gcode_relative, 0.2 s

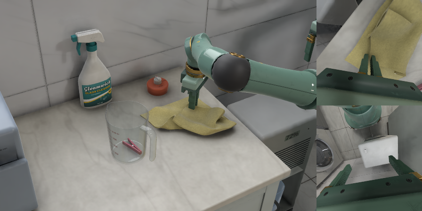R 376 5 936, 0 0 -100, 0 100 0, 110. L 464 446 823, -2 3 -100, -56 83 4, 9. Camera -478 1116 1750, 67 -39 -63, -49 -87 1

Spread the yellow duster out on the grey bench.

T2 G91 G1 X0.0 Y0.4 Z5.2 A0.0 B0.0 C0.0 S5.0
